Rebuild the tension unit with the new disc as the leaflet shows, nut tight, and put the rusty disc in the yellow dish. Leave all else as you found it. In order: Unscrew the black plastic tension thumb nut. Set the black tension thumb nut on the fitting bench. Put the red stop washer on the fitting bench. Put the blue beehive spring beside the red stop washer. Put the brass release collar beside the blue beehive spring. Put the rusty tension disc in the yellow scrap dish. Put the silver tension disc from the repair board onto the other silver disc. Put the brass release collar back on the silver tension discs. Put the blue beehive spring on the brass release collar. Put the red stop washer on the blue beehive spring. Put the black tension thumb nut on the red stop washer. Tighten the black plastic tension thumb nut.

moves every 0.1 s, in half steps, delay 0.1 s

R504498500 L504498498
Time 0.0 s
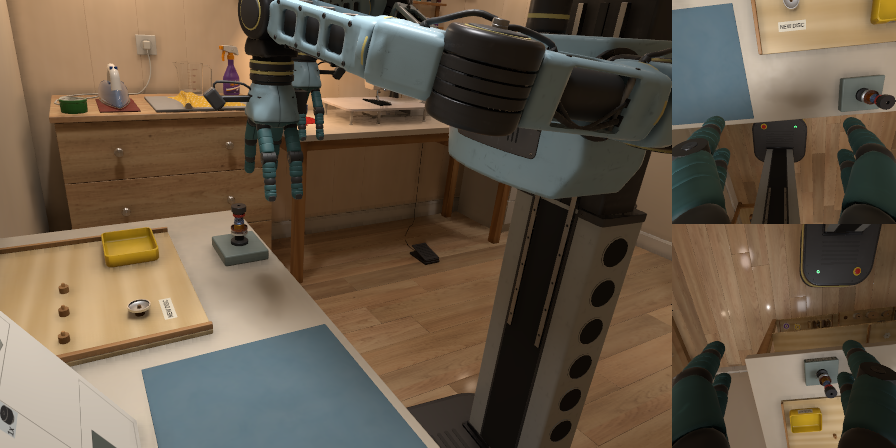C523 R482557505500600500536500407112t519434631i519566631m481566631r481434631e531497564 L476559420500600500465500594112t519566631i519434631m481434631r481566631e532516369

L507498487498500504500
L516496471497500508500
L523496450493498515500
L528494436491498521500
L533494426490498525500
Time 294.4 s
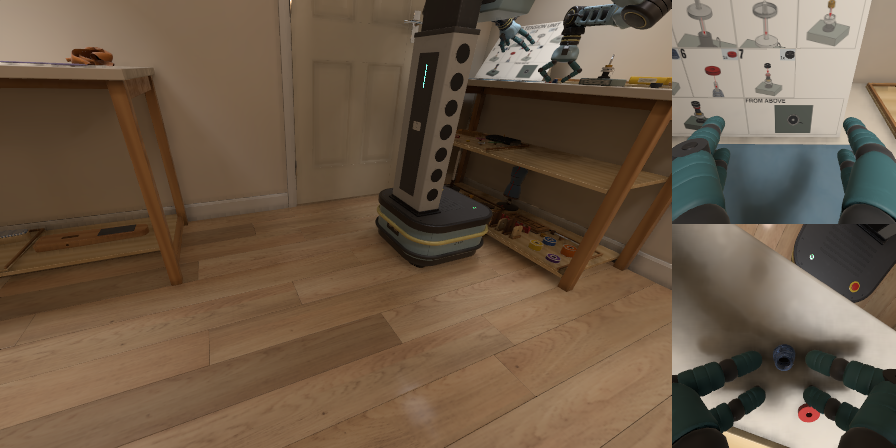C529 R721500562501600500421501561034t519475609i519525610m481525609r481475609e713448486 L722461653576557531538500407112t519566631i519434631m481434631r481566631e619421681

hold
R498504498
hold
R500500498
Rm500501501
Ri500501501
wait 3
Rt500502500i500498500m500498500r500502500
Rt500505500i500496500m500496500r500505500
Ri500495500m500495500
Rt500505500i500495500m500495500r500505500
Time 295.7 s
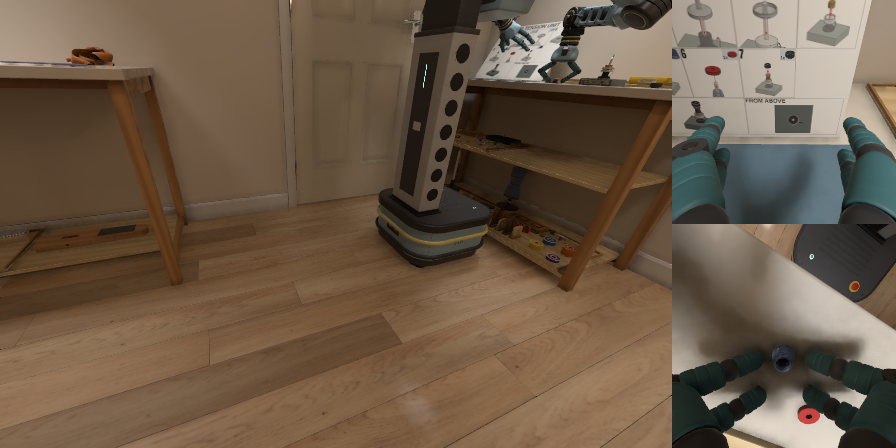C529 R721501562501600500421501561031t519477609i519524609m481524609r481477609e713448486 L722461653576557531538500407112t519566631i519434631m481434631r481566631e619421681

Rt500505500i500495500m500495500r500505500
Rt500505500i500495500m500495500r500505500
Rt500505500i500495500m500495500r500505500
Rt500505500i500495500m500495500r500505500
Rt500501500i500499500m500495500r500505500
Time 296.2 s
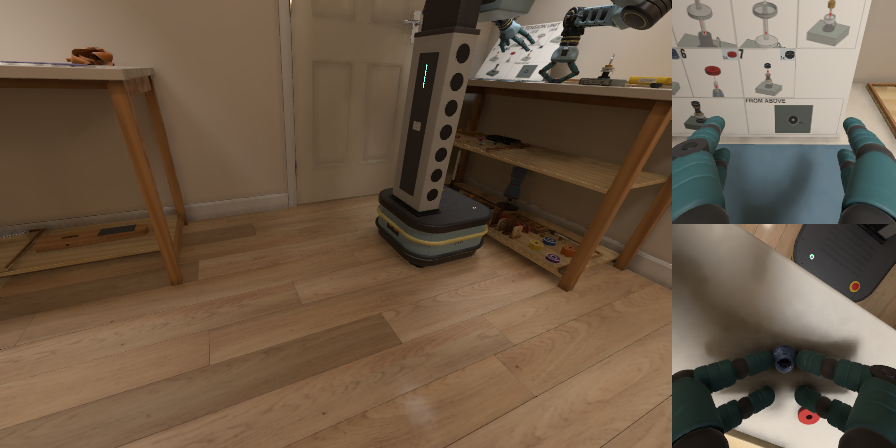C529 R721501562501600500421501561016t519485609i519517609m481516609r481484609e713448486 L722461653576557531538500407112t519566631i519434631m481434631r481566631e619421681

Rm500495500r500505500
Rt500499499i500500499m500495500r500505500
Rm500495500r500505500
Rm500495500r500505500
Rm500495500r500504500
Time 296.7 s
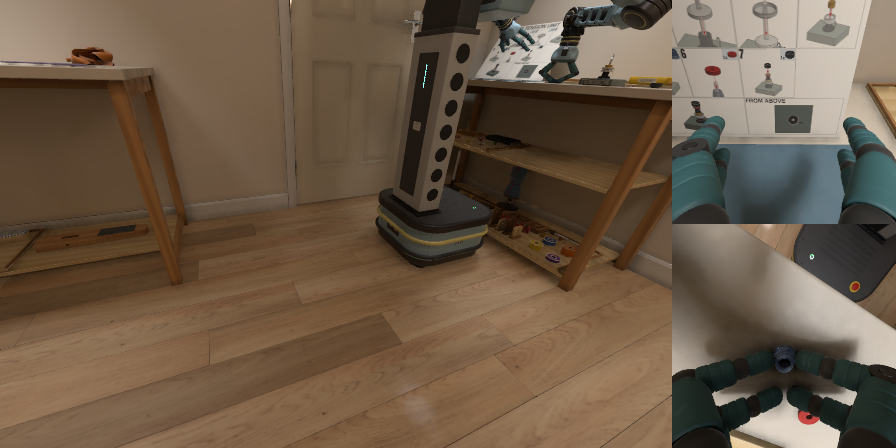C529 R721501562501600500421501561015t519485609i519516609m481509609r481492609e713448486 L722461653576557531538500407112t519566631i519434631m481434631r481566631e619421681

Rt500502499i500498499m500499499r500501499
Rt500503498i500495497m500497496r500503496
Rt500504498
Ri500495497m500496497r500504497
Ri500495498m500497498
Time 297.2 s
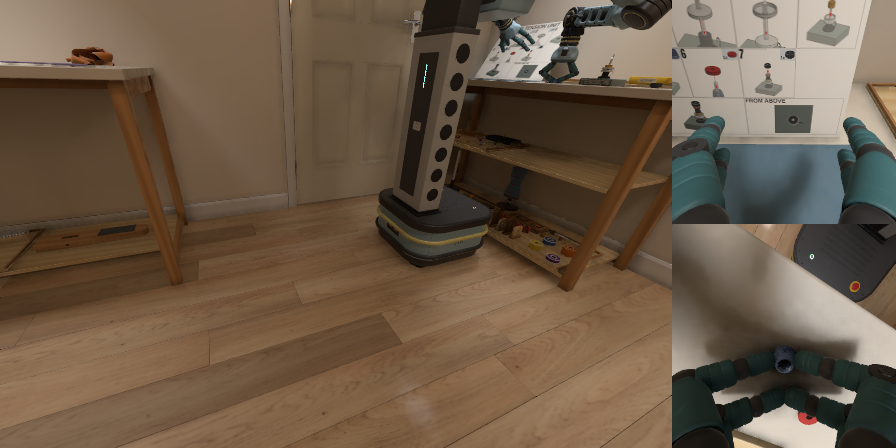C529 R721501562501600500421501561013t519486608i519515608m481507608r481494608e713448486 L722461653576557531538500407112t519566631i519434631m481434631r481566631e619421681

hold
hold
R500496498
R500492498
R500488500
R498484500
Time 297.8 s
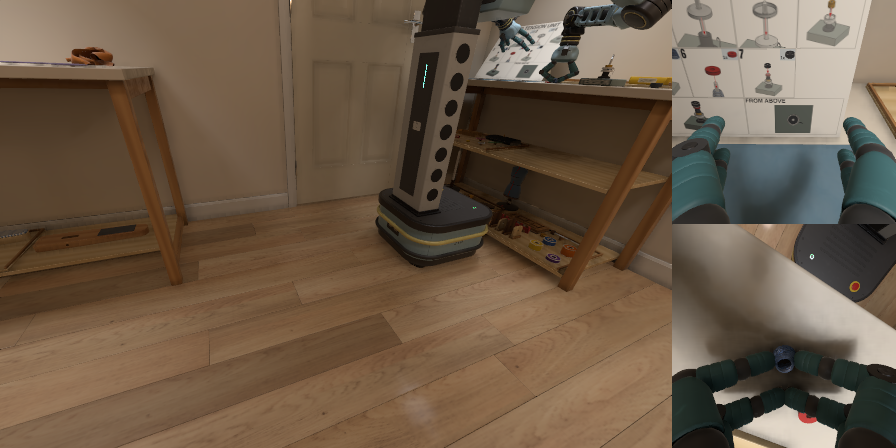C529 R721500562501600500421501561013t519486608i519515609m481507608r481494608e713448486 L722461653576557531538500407112t519566631i519434631m481434631r481566631e619421681

R498480500
R498478500
R500480498
R500484498
R500488498
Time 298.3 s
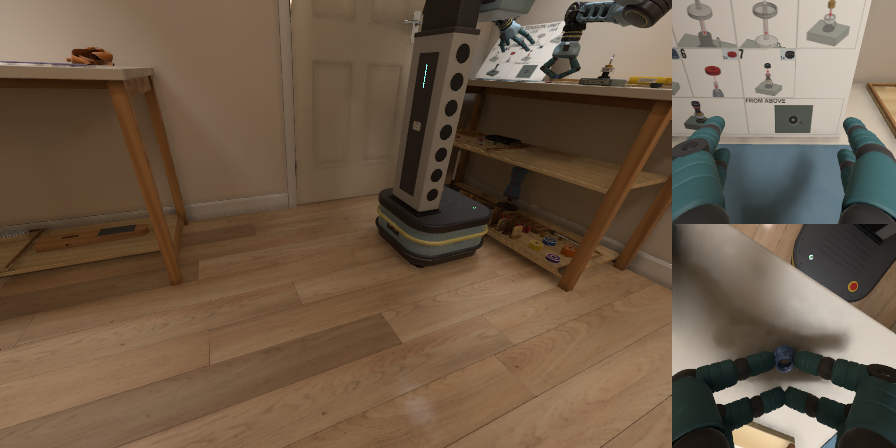C529 R721497562501600500421501561013t519486608i519515609m481507608r481494608e714447486 L722461653576557531538500407112t519566631i519434631m481434631r481566631e619421681

hold
hold
hold
hold
R499496496
R499490496
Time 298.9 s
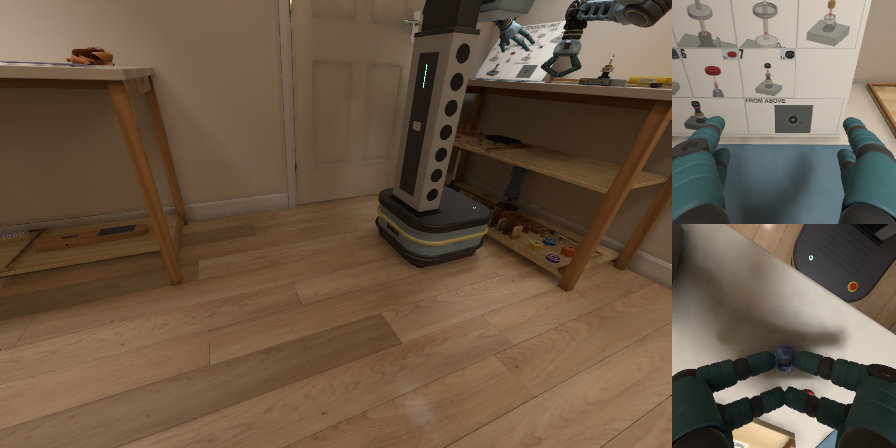C529 R721496562501600500421501561013t519486608i519515609m481507608r481494608e714447486 L722461653576557531538500407112t519566631i519434631m481434631r481566631e619421681

R499482494
R501476492
R501470490
R502468486
R504466483500500502500
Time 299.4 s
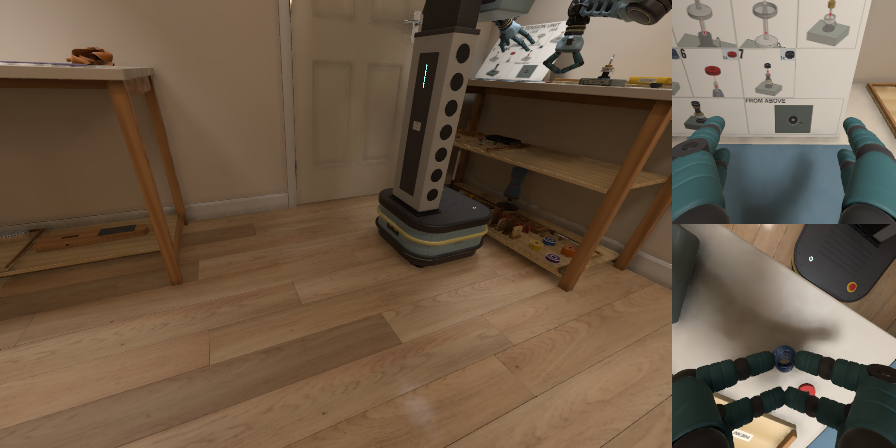C529 R721492561501600500421501561013t519486608i519515609m481507608r481494608e714446486 L722461653576557531538500407112t519566631i519434631m481434631r481566631e619421681

R505464479
R509460477
R508460473
R512460468
R513462464
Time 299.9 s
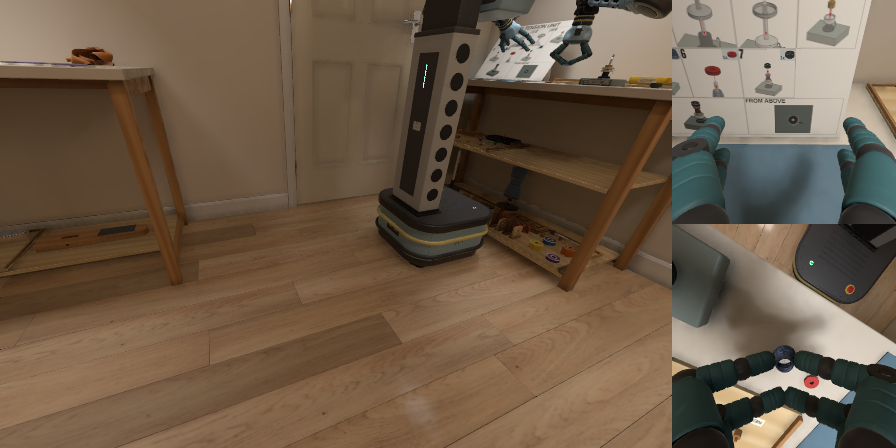C529 R723485557500600500421500561013t519486608i519515609m481507608r481494608e715443482 L722461653576557531538500407112t519566631i519434631m481434631r481566631e619421681

R516464457
R517464451
R517464447
R518466445
R520472443
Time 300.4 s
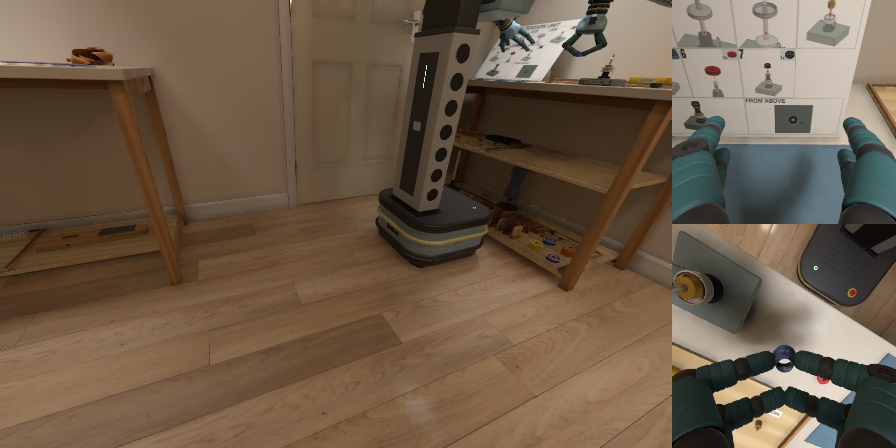C529 R726478549500600500421500561013t519486608i519515609m481507608r481494608e714438475 L722461653576557531538500407112t519566631i519434631m481434631r481566631e618421681

R522476442
R520482445
R519486447
R519490449
R519492449
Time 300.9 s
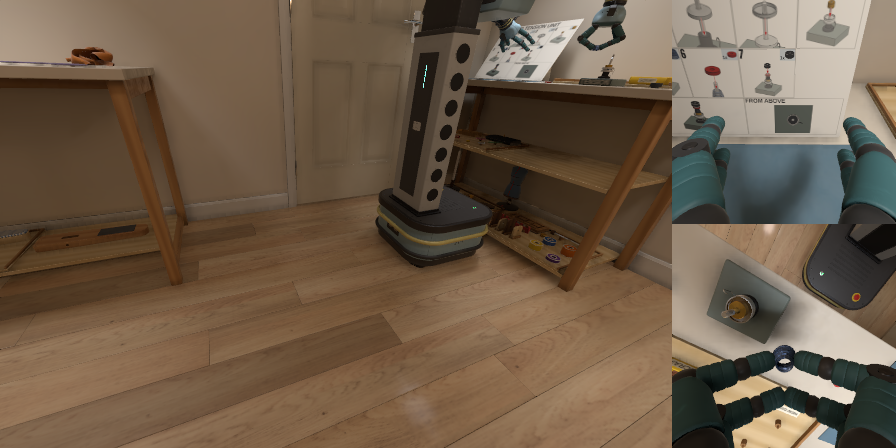C529 R730474538500600500421500561013t519486608i519515609m481507608r481494608e711433466 L722461653576557531538500407112t519566631i519434631m481434631r481566631e618421681

R517496451
R515496453
R512498458
R511500462t500502499i500495496
R510504468
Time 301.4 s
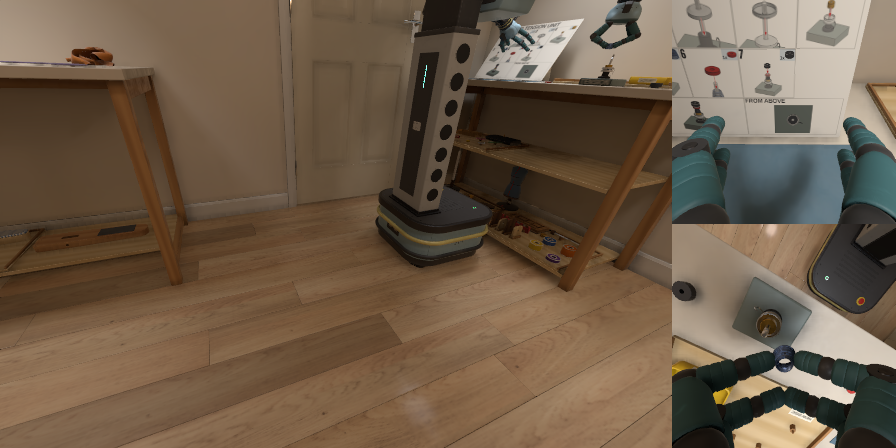C529 R734473529500600500421500561013t519486608i519515609m481507608r481494608e707429459 L722461653576557531538500407112t519566631i519434631m481434631r481566631e619421681

R506506473
R505510477
R504512483
R500510488
hold
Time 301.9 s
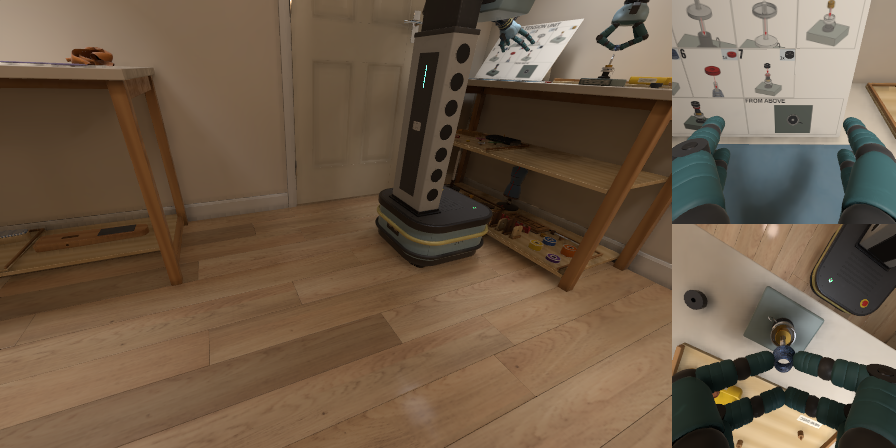C529 R735475524500600500421500561012t519486609i519514608m481507608r481494608e704427455 L722461653576557531538500407112t519566631i519434631m481434631r481566631e619421681

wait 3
R500500500
R500502500
R498504502
R498506502i500496498
R498508500
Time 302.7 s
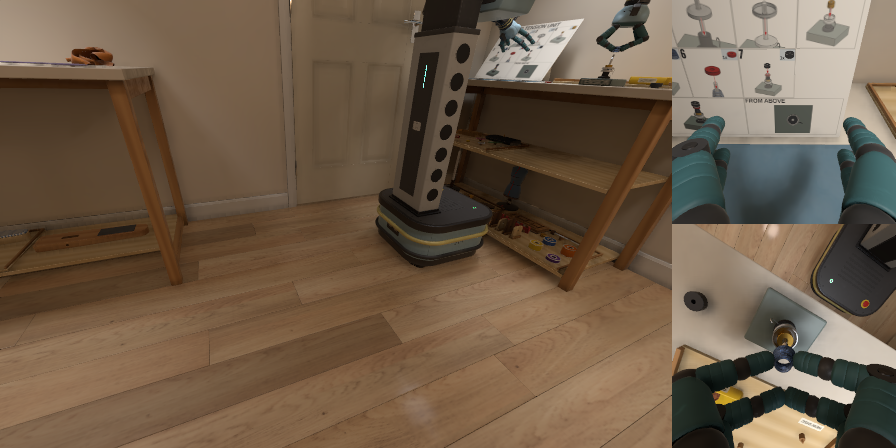C529 R735476524500600500421500561012t519486609i519514608m481507608r481494608e703427455 L722461653576557531538500407112t519566631i519434631m481434631r481566631e619421681

R498508500
R498508500
R498506500
R498506500
R498506500
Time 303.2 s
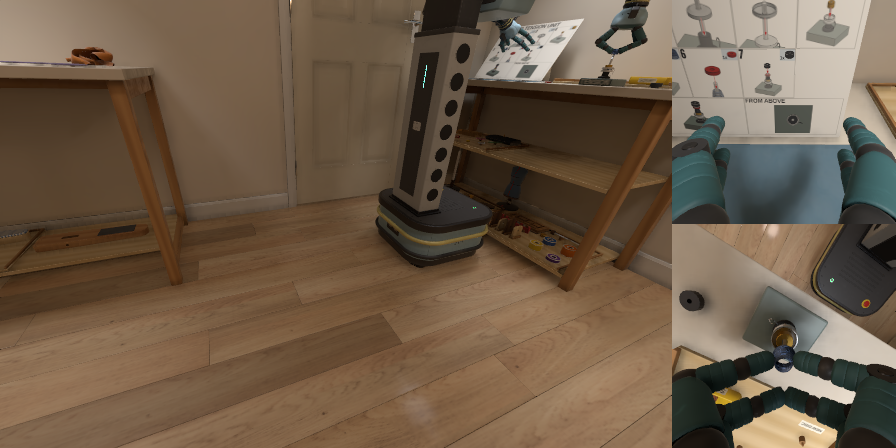C529 R735477524500600500421500561013t519486609i519515608m481507608r481494608e703427455 L722461653576557531538500407112t519566631i519434631m481434631r481566631e619421681

R498508500
R498510498
R498510498
R498512498
R498510500
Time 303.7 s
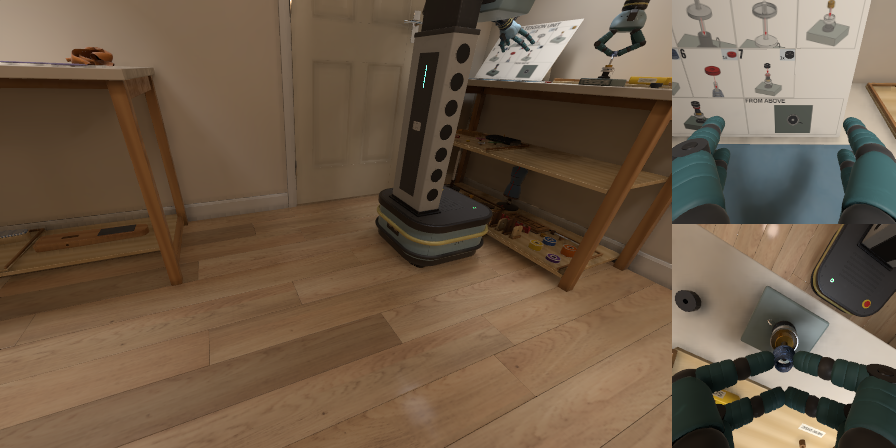C529 R735479524500600500421500561013t519486609i519515608m481507608r481494608e703428455 L722461653576557531538500407112t519566631i519434631m481434631r481566631e619421681

R498510500
R498510500
R498510500
R498510500
R498510500
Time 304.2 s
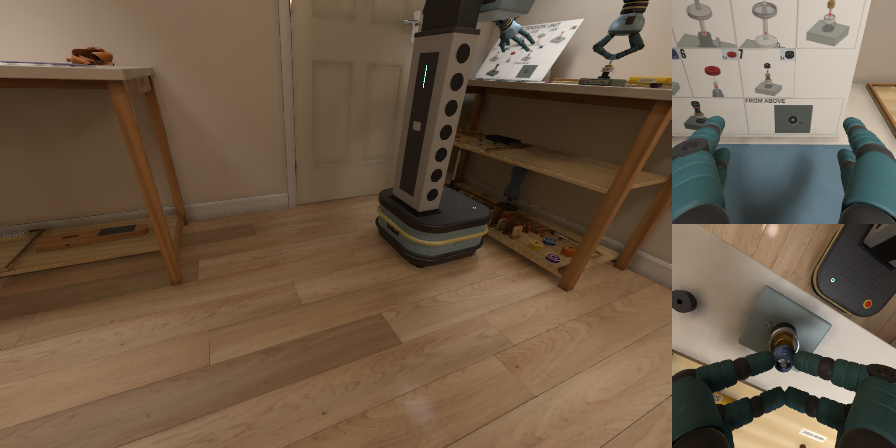C529 R735481524500600500421500561013t519486609i519515608m481507608r481494608e703428455 L722461653576557531538500407112t519566631i519434631m481434631r481566631e619421681

R498510500
R498510500
R498510500
R500508498
R500506498
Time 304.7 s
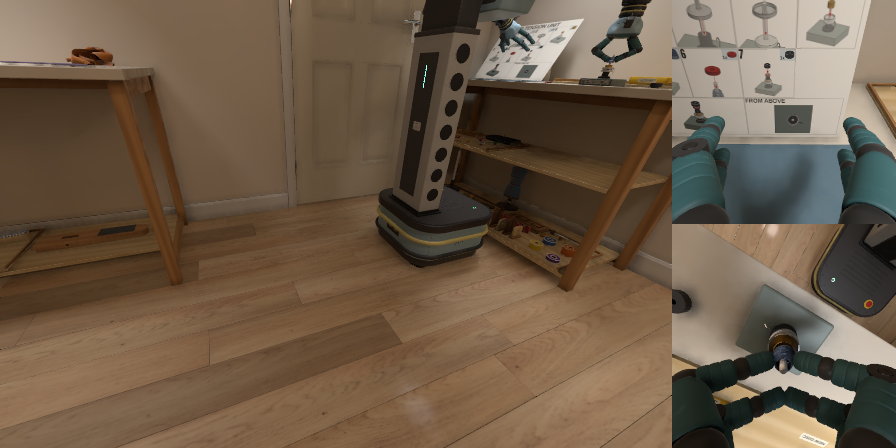C529 R735484525500600500421500561013t519486609i519515608m481507608r481494608e703429455 L722461653576557531538500407112t519566631i519434631m481434631r481566631e619421681

R500506498
R498504498
R498504498
R496504499
Rt500504498i500496499
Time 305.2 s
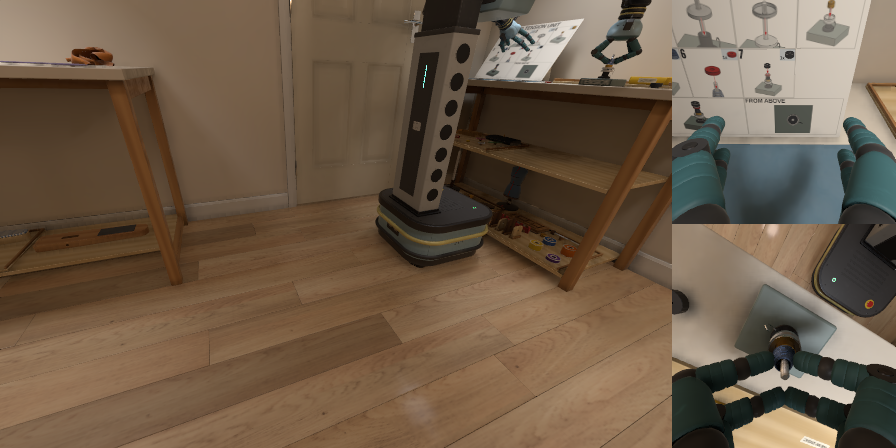C529 R735485524500600500421500561013t519486609i519515608m481507608r481494608e703429455 L722461653576557531538500407112t519566631i519434631m481434631r481566631e619421681

R498504500
hold
R498498500
hold
hold
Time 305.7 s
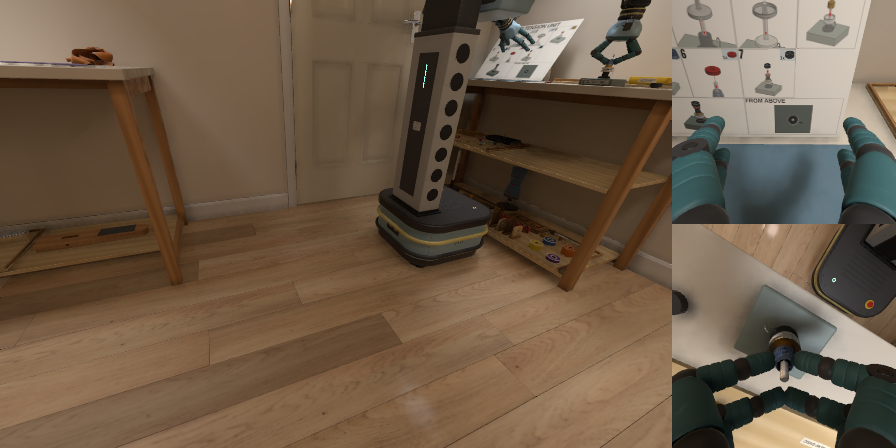C529 R735485524500600500421500561012t519486608i519515609m481507608r481494608e703429455 L722461653576557531538500407112t519566631i519434631m481434631r481566631e619421681

hold
hold
hold
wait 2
Rt500502499i500497498m500498499r500502499
Rt500501500i500499500m500499500r500501500
